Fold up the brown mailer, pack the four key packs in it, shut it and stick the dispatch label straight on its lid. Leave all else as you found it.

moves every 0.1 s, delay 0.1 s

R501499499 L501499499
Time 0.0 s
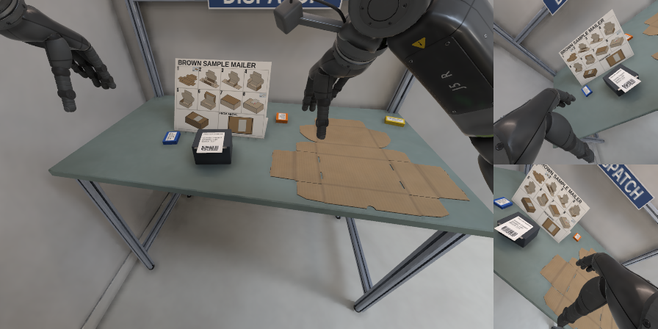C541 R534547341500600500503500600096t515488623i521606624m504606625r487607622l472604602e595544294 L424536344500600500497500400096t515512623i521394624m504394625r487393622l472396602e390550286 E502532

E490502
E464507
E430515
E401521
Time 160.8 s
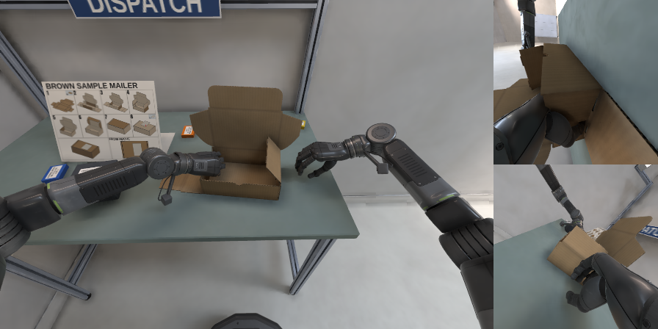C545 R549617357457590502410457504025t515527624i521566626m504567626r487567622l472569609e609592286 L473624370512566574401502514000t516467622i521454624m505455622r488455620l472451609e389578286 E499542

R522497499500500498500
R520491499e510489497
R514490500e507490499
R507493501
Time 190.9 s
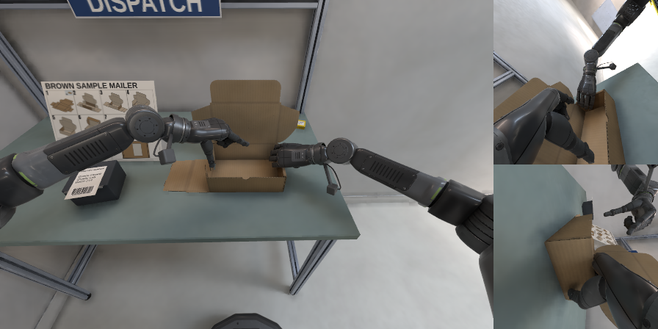C545 R528621373479574564402486484008t514533624i521557624m504556625r487557622l472559609e611578290 L487592352536591520415541467070t515512623i515398625m506456574r490460566l479461560e388566288 E499542

R494493492486508496500t501487500i500515501m500517500r500513499l499513500 L486501502499504499500
R494496493484507497500t501484500i500519501m500520500r500517500l500513500 L486502503499504499500
R495498493482505496500t501484500i500519500m500518500r500518500l500516500 L486503503499504499500
R496498494481503495500t500484500i500518500m500515500r500514501l500519500 L486502504499504500500
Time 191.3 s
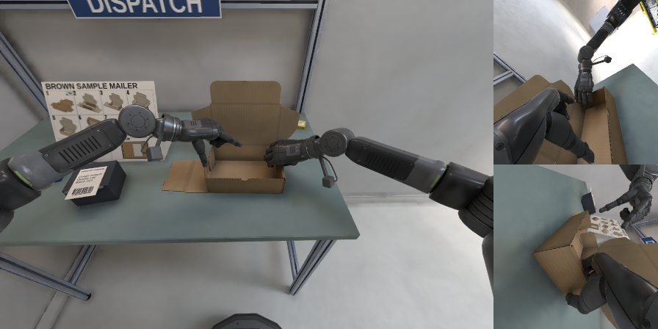C545 R526619370490586550401490496035t515521624i521571625m504572625r487570622l472571609e609571294 L482593354538591517414542471070t515512623i515398625m506456574r490460566l479461560e387569287 E499542

R495499495482501495500t500483500i500517500m500516500r500515500l501516498 L486502504499504500500
R496502495482501496500t500485500i500517500m500517500r500518500l501513496 L488502503499504499500
R497504495483500497500t501486500i500516499m500517500r500517499l500512495 L489502502499504499500
R498506495484500499500t500487499m500513500r500515499l500510496e482499512 L490501502499503499500
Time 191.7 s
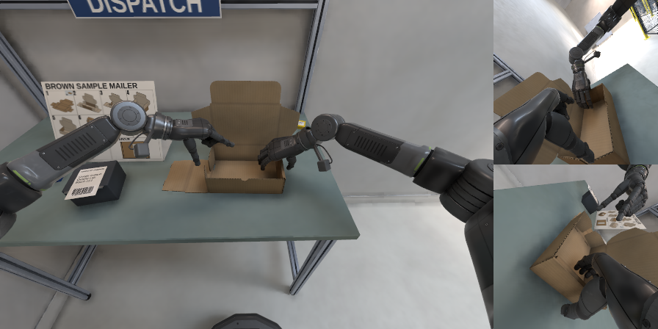C545 R525620367497597525400497501079t515501624i521595626m504593625r487592622l473592608e602568300 L476594355540591514413542475070t515512623i515398625m506456574r490460566l479461560e387571286 E499542

R498508495485500500500 L491501502499503500500
R498509496489500500500i500501500l499504498 L492501501499503500500
R498509498 L493501501
R499508499 L495501501500501500500
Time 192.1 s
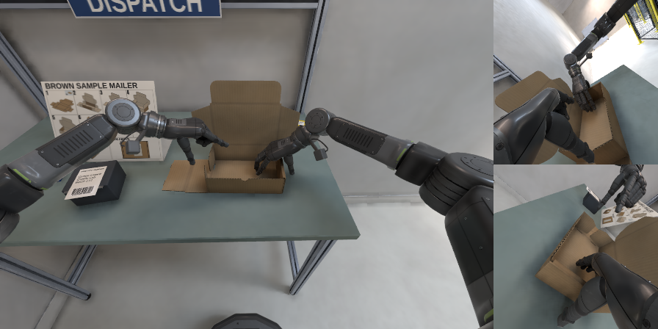C545 R524624364498600503400498501096t515488623i521605624m504606626r487606622l472604603e594569304 L472595356541590510412543479070t515512623i515398625m506456574r490460566l479461560e388573285 E499542

R500508499
R500509499
R501510499m500501500 L501499499
R500511499
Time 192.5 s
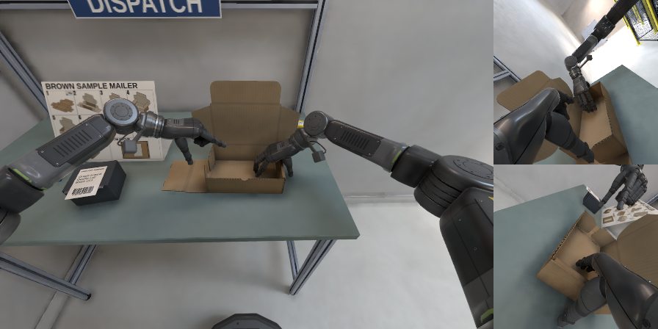C545 R523626365497600504400497501096t515488623i521604625m504606625r487606622l472604602e594570304 L471595357541590510412543480070t515512623i515398625m506456574r490460566l479461560e388573286 E499542

Rm500501501
hold
Ri500502499
Rm499502502
Ri500503499
Rm499503502
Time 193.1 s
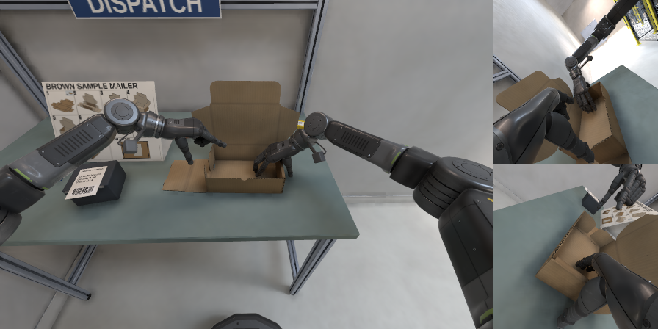C545 R523626365495600504400495501096t515487623i521603625m505605625r487606621l472604602e594571305 L471595357541591510412543479070t515512623i515398625m506456574r490460566l479461560e388573286 E499542

Rt500502500i500503499 L500499498
Rm498503501 L500498498
Ri500499500m498503501
Rm498503501 L499499500
